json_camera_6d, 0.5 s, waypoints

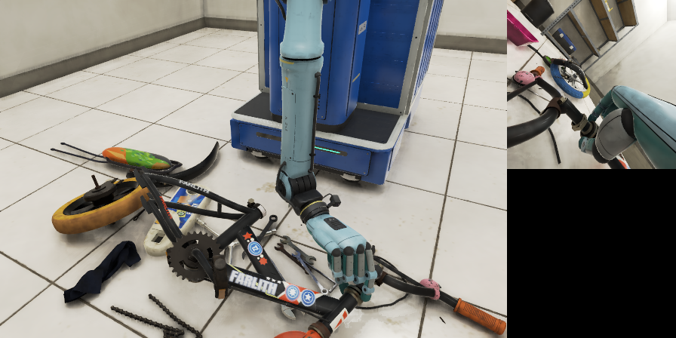R 208 249 740, 13 99 -1, 52 -8 -85, 19, tips 20 30 148, 19 80 149, 8 53 75, -12 51 66, -26 50 60. Camera 695, -3 -84 -54
{"arm": {"position": [0.208, 0.249, 0.740], "rotation": [0.844, -0.106, 0.526, 0.519, -0.083, -0.851], "gripper": 0.019, "thumb": [0.020, 0.030, 0.148], "index": [0.019, 0.080, 0.149], "middle": [0.008, 0.053, 0.075], "ring": [-0.012, 0.051, 0.066], "little": [-0.026, 0.050, 0.060]}}

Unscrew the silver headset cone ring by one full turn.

{"arm": {"position": [0.208, 0.249, 0.740], "rotation": [0.844, -0.106, 0.525, 0.519, -0.083, -0.851], "gripper": 0.033, "thumb": [0.019, 0.019, 0.148], "index": [0.019, 0.091, 0.149], "middle": [0.008, 0.052, 0.080], "ring": [-0.012, 0.050, 0.068], "little": [-0.026, 0.049, 0.062]}}
